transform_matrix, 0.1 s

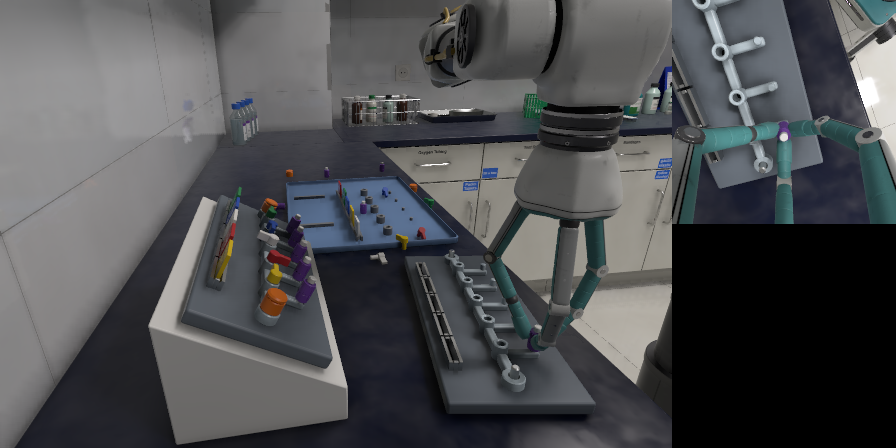R 518 1 49, -2 -1 -100, -26 97 0, 7, tips 0 -11 198, 10 5 198, -6 4 197. Base. Camera 867 217 326, -43 -82 -38, -88 47 -2
matrix: -0.966 -0.256 -0.020 0.518 -0.256 0.967 -0.006 0.001 0.021 0.000 -1.000 0.049; gripper: 0.007; thumb: 0.000 -0.011 0.198; index: 0.010 0.005 0.198; middle: -0.006 0.004 0.197
base: 0.000 0.000 0.000

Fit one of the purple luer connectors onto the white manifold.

matrix: -0.975 0.219 -0.022 0.519 0.219 0.976 0.005 -0.001 0.022 0.000 -1.000 0.046; gripper: 0.043; thumb: 0.001 0.016 0.186; index: -0.029 -0.018 0.174; middle: 0.028 -0.018 0.176
